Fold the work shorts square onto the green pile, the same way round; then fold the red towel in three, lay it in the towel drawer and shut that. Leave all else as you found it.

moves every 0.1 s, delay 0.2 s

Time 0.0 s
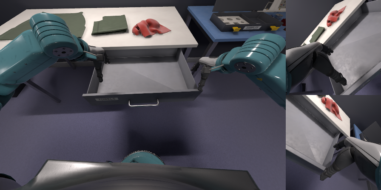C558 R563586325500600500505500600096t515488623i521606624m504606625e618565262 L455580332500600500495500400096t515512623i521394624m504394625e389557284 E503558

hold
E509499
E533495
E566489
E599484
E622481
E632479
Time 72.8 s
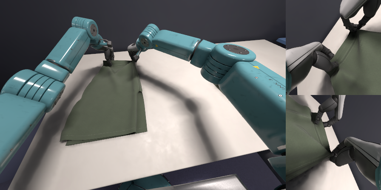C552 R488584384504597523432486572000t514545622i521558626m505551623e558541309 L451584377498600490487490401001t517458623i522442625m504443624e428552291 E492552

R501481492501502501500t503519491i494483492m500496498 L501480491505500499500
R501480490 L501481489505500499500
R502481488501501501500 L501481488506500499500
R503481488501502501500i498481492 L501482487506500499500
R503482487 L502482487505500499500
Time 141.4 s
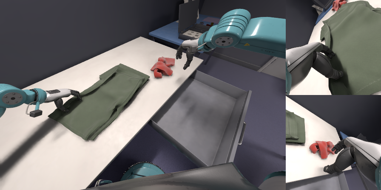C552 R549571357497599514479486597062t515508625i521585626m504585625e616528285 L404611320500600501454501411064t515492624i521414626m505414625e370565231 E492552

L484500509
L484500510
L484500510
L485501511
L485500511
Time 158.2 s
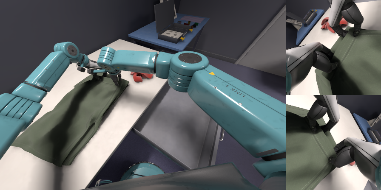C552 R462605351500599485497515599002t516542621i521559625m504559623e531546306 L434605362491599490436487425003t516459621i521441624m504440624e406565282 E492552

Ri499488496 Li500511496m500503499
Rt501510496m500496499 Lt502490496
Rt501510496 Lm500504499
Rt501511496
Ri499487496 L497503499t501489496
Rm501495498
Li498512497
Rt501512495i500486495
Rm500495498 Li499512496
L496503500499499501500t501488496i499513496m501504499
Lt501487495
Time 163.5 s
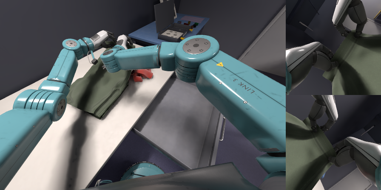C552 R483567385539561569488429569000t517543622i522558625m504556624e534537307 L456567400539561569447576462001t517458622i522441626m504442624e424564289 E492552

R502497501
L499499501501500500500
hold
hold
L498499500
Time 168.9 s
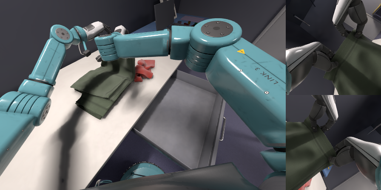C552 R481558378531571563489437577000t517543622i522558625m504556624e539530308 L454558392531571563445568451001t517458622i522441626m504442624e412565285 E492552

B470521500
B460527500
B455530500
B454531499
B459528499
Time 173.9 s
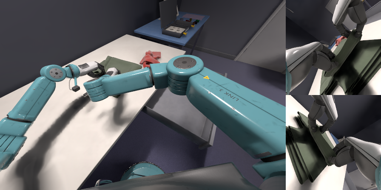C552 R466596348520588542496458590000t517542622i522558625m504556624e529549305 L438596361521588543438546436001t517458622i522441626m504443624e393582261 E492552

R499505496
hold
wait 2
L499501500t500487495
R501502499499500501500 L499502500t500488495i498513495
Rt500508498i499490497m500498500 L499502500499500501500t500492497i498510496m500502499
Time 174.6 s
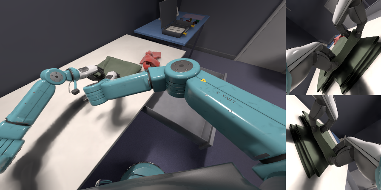C552 R465600346520589541496459591000t517542622i522558625m504556624e528551304 L437600359520589541438544435001t517458623i522441626m504443624e392582258 E492552

R500502499t499497501i499497499m500503501 L498502500498500501500t499501500i499503498m500499500
R500502499498500500500t498491502i499502500m500505501 L498502499498500501500t499508501i500498499m500496501
R499503498498500501500t498491502 L498503498498500501500t498508502i500498500
R499502498498500501500t499488501i500507500m500507500 L499502498498500501500t499511501i500493500m500493501
R498502497497500501500t499495501i500503500m500503501 L499502497497500501500t499506501i500497501m500496501
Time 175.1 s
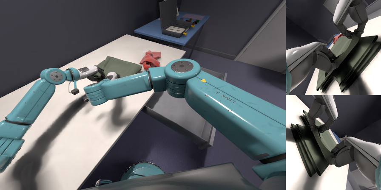C552 R465601345519590539496461592009t516536624i521559625m504560625e529551304 L437601359519590539437541434010t516465624i521440625m504440625e392582259 E492552

R497501495496500502500t500493500i500507500m500506500 L498501495496500502500t500507500i500494500m500494500
R497501493496500502500t500498500i500503500m500502500 L497501494496500502500t500501500i500498500m500498500
R497501492496499502500t500494500i500507500m500507500 L497501492496500502500t500505500i500494500m500494500
R495501491496499502500t500498500i500502500m500502500 L496501491496500502500t500501500i500498500m500498500
R494501489496500502500t500494500i500506500m500507500 L495501489496500502500t500506500i500494500m500493500
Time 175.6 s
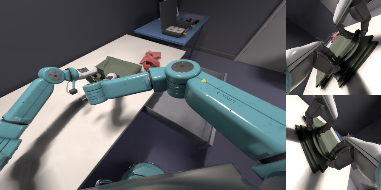C552 R463602342516593533497467594025t515527624i521567625m504567625e529552304 L435601356516593533436535432025t515473625i521433625m504433625e390581258 E492552

R494501488496500502500t500498500i500502500m500502500 L494501488496500502500t500502500i500499500m500499500
R494501487495500502500t500493500i500506500m500507500 L493502487495500502500t500507500i500494500m500494500
R493500486495500502500t500498500i500502500m500502500 L493501486495500502500t500502500i500499500m500499500
R492500484t500495500i500505500m500505500 L493500484t500506500i500494500m500494500
R493499484t500498500i500502500m500501500 L493499484t500501500i500499500m500499500
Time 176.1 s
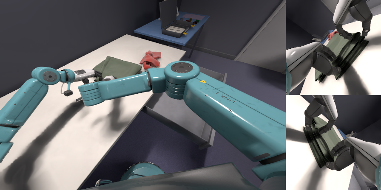C552 R460602336512596526498474597039t515520624i521574625m504574625e527552303 L432602349512596526435527429038t515479625i521427625m504427625e387579255 E492552

R493498485t500496500i500503500m500503500 L493498485t500504500i500496500m500496500
R493497486i500502500e493504495 L493496487
R494496488 L494495488
R495494489501500500500 L495494489501500499500
R495492490502500499500 L495492489502500499500
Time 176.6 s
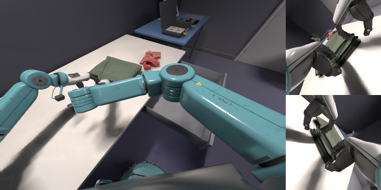C552 R456601328512596525498475597046t515516624i521577625m504577625e524553301 L429601342512596525435527429046t515483625i521423625m504422625e382577249 E492552

R495489490503500499500 L495490490502500499500
R495487491502500499500 L496488491502500499500
R497485493502501499500 L496485493502500499500
R497484494502500499500 L497484494
R497484494502500499500 L497484495501500499500
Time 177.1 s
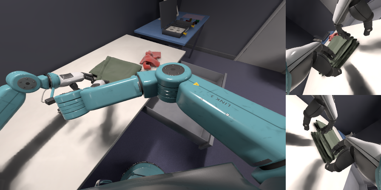C552 R454595323514595528498472596046t515516624i521578625m504578625e520550300 L426595337514595529436531430046t515484625i521423625m504422625e378575243 E492552

R498486496e495485499 L499486496502500499500
R499489498501500499500e497485500 L499490497
Re498491500 L499494499
hold
R500500500
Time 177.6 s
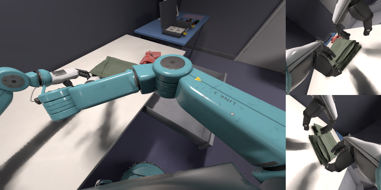C552 R453589322515594531497469595046t515516624i521578625m504578625e518544299 L425589335515594531436533431046t515484625i521423625m504422625e376573242 E492552

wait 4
R500500501 L501500501
hold
R501500501
hold
hold
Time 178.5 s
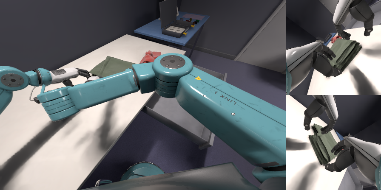C552 R453589322515594531497469595046t515516624i521578625m504578625e518544299 L426589335515594531436533431046t515484625i521423625m504422625e376573242 E492552

hold
R504495505500501501500 L498497498500498500500
R509489512499501501500t501499500i500501500m500501500 L496493495499496499500t501501500i500499500m500499500e494492494
R514483519498502502500 L494488492499493499500
R518479524498502502500t500498500i500502500m500502500e520479512 L493486490499491499500t500502500i500498500m500499500
R522477529498503502500i500501500m500501500e524476512 L492484488498490499500
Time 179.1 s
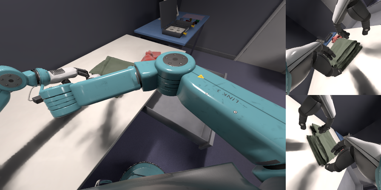C552 R456586325514594530499470595047t515516624i521578625m504578625e522542302 L425587334514594531439533428047t515484625i521422625m504422626e374570240 E492552

R524477531498503502500i500501500m500501500 L491484487498490499500t500502500m500498500
R524480532497503503500t500499500i500501500m500501500 L490486487498489499500
R525483533498503503500t500499500e526482509 L490488487498489499500i500499500
R525485534498503502500t500499500i500501500m500501500e525482507 L491489488498489499500t500501500
R526487534498503502500t500499500i500501500m500501500 L491490487498489499500t500501500i500498500
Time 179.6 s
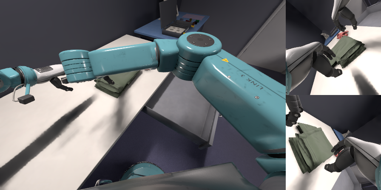C552 R467575340511596525505474597051t515514624i521580625m504580625e535532308 L420579328510595530454531417051t515486625i522421625m504420626e370564233 E492552

R526490534497504503500t500499500i500501500 L491491488498489499500
R526492535497504503500t500498500i500502500m500501500 L491492488498490499500t500501500m500499500
R526492535497503503500i500501500m500501500 L491493488498490499500t500501500
R527492535498503503500i500501500m500501500 L491493488498489499500t500502500m501498500
R528493536498504503500m500501500 L492494488498489499500
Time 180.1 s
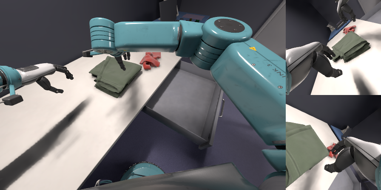C552 R481569358508598520512479597054t515512624i521581625m504581625e547529310 L415574321506596529472529409053t515487625i522419625m504419626e367556227 E492552

R527495537498504503500t500499500i500501500m500501500 L491495489498490500500i500499500m500499500
R526496535498503503500 L491496489499491500500
R524498532498502503500i500501500m500501500 L492497490499491499500m500499500
R520499526499502502500 L495498492499493499500
R515500519499502501500 L496499495499495499500
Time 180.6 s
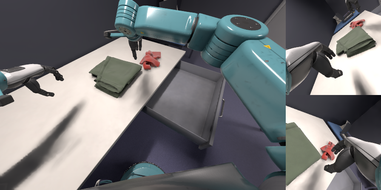C552 R494566376504599515519484597056t515511624i521582625m504582625e554528311 L410572315502596527489527404056t515489625i522418625m504418625e365547220 E492552

R508500510 L498500497499497500500
hold
hold
hold
hold
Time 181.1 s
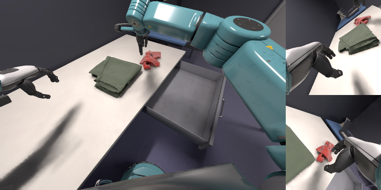C552 R500566382503599513521486597056t515511624i521583625m504583625e554529311 L409571313501597526496526404056t515489625i522418625m504417625e365544219 E492552

hold
R501500500 B501499501
R502500500 B501499502
R504500499500501500500 B501499504
R505500498500502500500 B502499505
R507499497 B502498507
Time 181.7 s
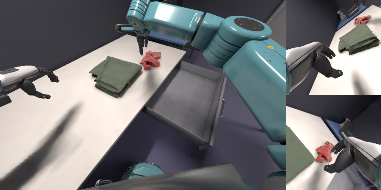C552 R500566382503599514521486597056t515511624i521583625m504583625e555529311 L409571313501597526496526403056t515489625i522418625m504417625e365545219 E492552

R510500498500502500500 B503497509
R511500496500502500500 B503497510
R512500496500503500500 B503497511
R513500495500503500500 L499500500 B504496513
R514500494500503500500 B505496514
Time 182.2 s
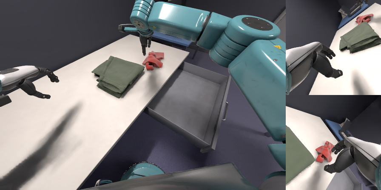C552 R505566381504599514525486596056t515511624i521583625m504583625e560528311 L409571313501597526496526403056t515489625i522418625m504417625e365545219 E492552

R516501494499503500500 B505496515
R517500494499503500500 B505495517
R518499492500504500500 B505495518
R520500492500504500500 B506494519
R520500492500504500500 B506494520
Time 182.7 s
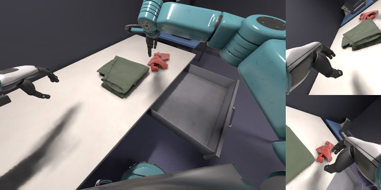C552 R514566377504599513531486594056t515511624i521583625m504583625e568528310 L409571314501597526496526403056t515489625i522418625m504417625e365544219 E492552

R521500491500505500500 B507494521
R521500489500505500500 B507494521
R521500488499505500500 B507494522
R522500488499505500500 B507494523
R523500488500505500500 B507493523
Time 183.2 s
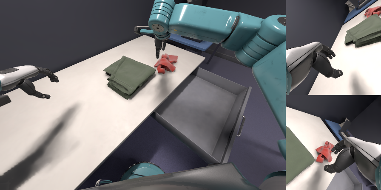C552 R525566372505599513538486591056t515511624i521583625m504583625e578528309 L409571313501597526496526403056t515489625i522418625m504417625e365544219 E492552

R523500487500505500500 B507493523
R523500486499505500500 B508493524
R522500486499505500500 B508493525
R522500486500505500500 B508493525
R523500485500506500500 B508493524
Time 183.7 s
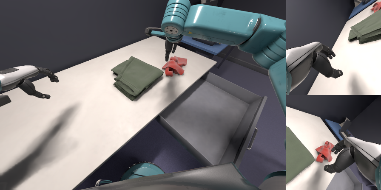C552 R536566365506599512546486588056t515511624i521583625m504583625e588528305 L409571313501597526496526403056t515489625i522418625m504417625e365544219 E492552

R522500484500506499500 B508493524
R521501484499505499500 B507493524
R520500484499505500500 B507493524
R520500484499505500500 B507493524
R520500484500505500500 B507493523
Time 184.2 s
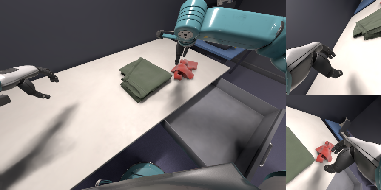C552 R548566357508599512554486583056t515511624i521583625m504583625e597529301 L409571313501597526496526403056t515489625i522418625m504417625e365544219 E492552

R519500484500505500500 B507494522
R518499484500505500500 B507494522
R516500484499505500500 B507494521
R516501485499504500500 B507494520
R516500486500504500500 B506494519
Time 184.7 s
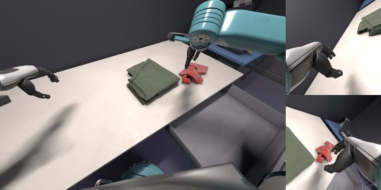C552 R557566348508599511561486578056t515511624i521583625m504583625e605529296 L409571313501597526496526403056t515489625i522418625m504417625e365544219 E492552

R514500486500504500500 B505495518
R512500486500504500500 B505495517
R511500487500503500500 B505496516
R511500489499503499500 B505496515
R510500489499503499500 B504496513
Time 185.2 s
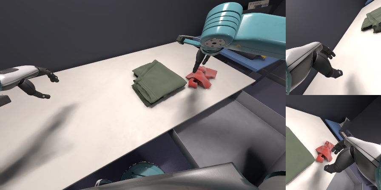C552 R564566341509599511566486573056t515511624i521583625m504583625e611530291 L409571313501597526496526403056t515489625i522418625m504417625e365544219 E492552

R508500490500503500500 B504496511
R508500491e506498493 B503497510
R506500493500502500500e505495494 B503498509
R505500494e503494495 B502498508
R504500495499501500500 B502498506
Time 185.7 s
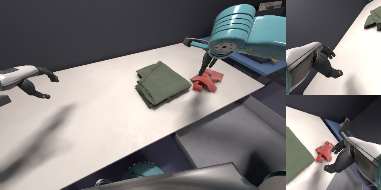C552 R569566336510599511570486570056t515511624i521583625m504583625e614529287 L409571314501597526496526404056t515489625i522418625m504417625e365544219 E492552

R504500496499501500500 B501498504
R502500498500501500500 B501499502
hold
R500500500
hold
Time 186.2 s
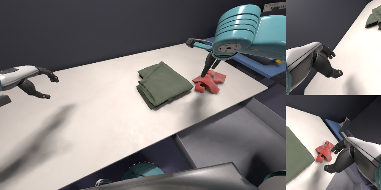C552 R570566335510599510571486569056t515511624i521583625m504583625e615529286 L409571313501597526496526403056t515489625i522418625m504417625e365544219 E492552

hold
R507502505e506498494
R515504510500500501500e509497489
R524506515501500502500e513501484
R530507519501500503500
R536508522501499503500
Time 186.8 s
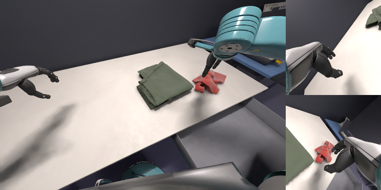C552 R574568337509599510571487569056t515511624i521583625m504583625e618528282 L409571314501597526496526403056t515489625i522418625m504417625e365544219 E492552

R539509524501499503500
R540510525
R539510526501500502500
R539509525501500503500
R540509525501499503500t500501500i500499500
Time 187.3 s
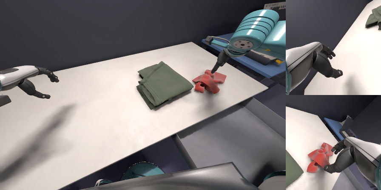C552 R593572349504599511571489570056t515511624i521583625m504583625e625533274 L409571313501597526496526403056t515489625i522418625m504417625e365544219 E492552

R540509525502499503500m500499500
R539509526502500503500
R539509526501500503500
R538509525501499503500
R537509524
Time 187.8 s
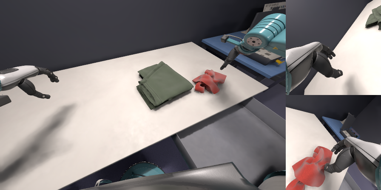C552 R613577362498599512571493570055t515512624i521582625m504582625e626535272 L409571313501597526496526403056t515489625i522418625m504417625e365544219 E492552

R533508522502500502500e495499508
R526507518502500502500
R520504513
R510502508
R503501503
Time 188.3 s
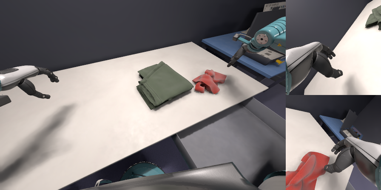C552 R630581373494599513571495570055t515512624i521582625m504582625e624535276 L409571313501597526496526403056t515489625i522418625m504417625e365544219 E492552

hold
R500500500
hold
R501500499
R503500497 B500500503
R507500494500501501500 B500500506
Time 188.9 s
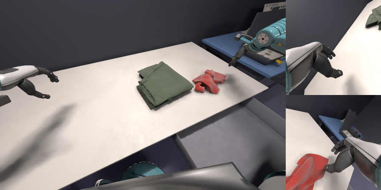C552 R632581374494599514571494570055t515512624i521582625m504582625e623535277 L409571313501597526496526403056t515489625i522418625m504417625e365544219 E492552

R511500491500502501500 B501500509
R514500488500503500500 B501500511
R517500486500503500500 B501500514
R520499482500504500500 B501500516
R522499480500504500500 B502500518
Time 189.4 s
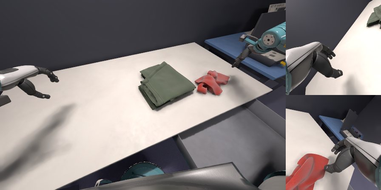C552 R637581370494599514573495568055t515512624i521582625m504582625e626536272 L409571313501597526496526403056t515489625i522418625m504417625e365544218 E492552

R524500478500504500500 B502500520
R525501477499504500500 B501500521
R525500475500505500500 B501500522
R525500474500505500500 B502500522
R526500473500505500500 B502500523
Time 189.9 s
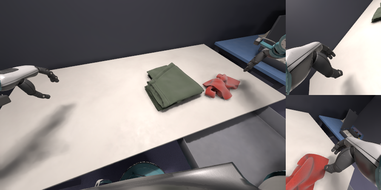C552 R649581359495599514578495563055t515512624i521582625m504582625e630537263 L409571313501597526496526403056t515489625i522418625m504417625e365544218 E492552

R525500473499505500500 B502500523
R523500473500504500500 B502500522
R522500474500504500500 B501500520
R520501476500504500500 B501501519
R518500477500504500500 B501501518
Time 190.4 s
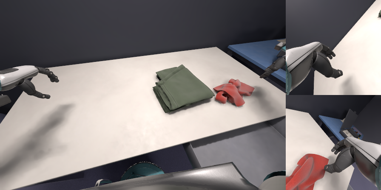C552 R662581345496599515583495556055t515512624i521582625m504582625e634539251 L409571313501597526496526403056t515489625i522418625m504417625e365544218 E492552

R515500480500503500500 B501500516
R513500483499503500500 B501500513
R511501486 B501500511
R507500490500502500500 B501500508
R505500494 B501500505
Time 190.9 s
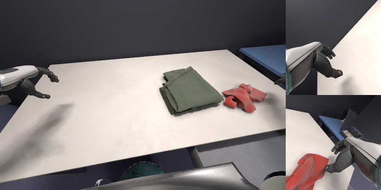C552 R670581334497599514586495551055t515512624i521582625m504582625e635540243 L409571313501597526496526403056t515489625i522418625m504417625e365544219 E492552

R503500497
hold
hold
hold
hold
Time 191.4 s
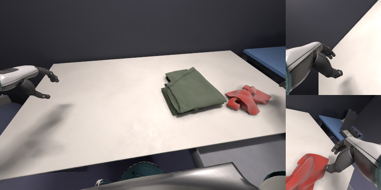C552 R672581332497599515587495550055t515512624i521582625m504582625e635540241 L409571313501597526496526403056t515489625i522418625m504417625e365544219 E492552

R505503503
R510507505499499500500
R516512508499498501500
R519515510499498501500
R521518510498498501500
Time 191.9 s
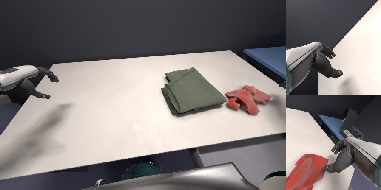C552 R675584334496599514586496551055t515512624i521582625m504582625e635540244 L409571313501597526496526403056t515489625i522418625m504417625e365544219 E492552

R520520510498498501500
R518522509498498501500
R516523508498498501500
R512523507498498501500
R509523505498498500500
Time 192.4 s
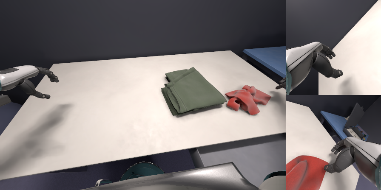C552 R685594338493599510584501554055t515512624i521582625m504582625e632540257 L409571313501597526496526403056t515489625i522418625m504417625e365544219 E492552

R506524503499498500500
R504524501
R501524500500499500500
R500524500
R500520500
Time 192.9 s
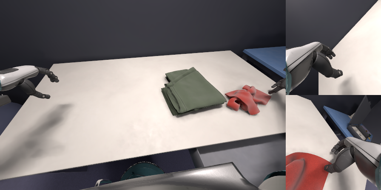C552 R688607340492599507582502557055t515512624i521582625m504582625e629543265 L409571313501597526496526403056t515489625i522418625m504417625e365544219 E492552

R501515500
R500508500
R500503500
hold
hold
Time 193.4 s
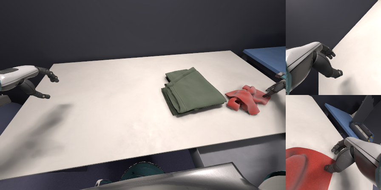C552 R688613340493599508582502557055t515512624i521582625m504581625e628546267 L409571313501597526496526403056t515489625i522418625m504417625e365544219 E492552

Rm500500501
Rt500501500i500499500
R498502499t501506500i500496500m500499501
R497502498499500501500t501512499i500492500m500497500
R497503498t501519498i500489499m500493499
R497503498i500490499m500492499
R497502498t501515497i499489498m500491499
R497502498i500492499m500492500
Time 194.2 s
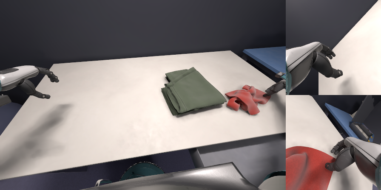C552 R687613340492599507582502557034t516525623i521572625m504577624e629545266 L409571313501597526496526403056t515489625i522418625m504417625e365544219 E492552

R497501498t500505499i500495499m500494500
R497501498i500497500m500495500
R498501498499500501500t499498501i500499500
R498501498t499499501
R497501499t499498501m500499501
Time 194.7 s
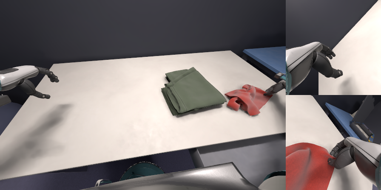C552 R686613339492599507582503557013t516536621i521562624m504567624e630545264 L409571313501597526496526403056t515489625i522418625m504417625e365544219 E492552

R497501499t500503500i500497500m500497501
R498501499500500501500t500505499i500496499m500497500
R498501498t501510497i500493498m500495499
R498501498499500501500t501509497i500493498m500495499
R498501498t501508498
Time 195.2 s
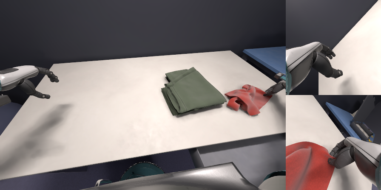C552 R685613338491599506582504557007t516539621i521559623m504563624e630544263 L409571313501597526496526403056t515489625i522418625m504417625e365544219 E492552

R498500499499500501500t500508498i499494499m500497500
R498500499t500509497i499493498m500497499
R498501499499500501500i499492498m500496499
R498501498499500502500t501510496i500491497m500496499
R497501499499500502500
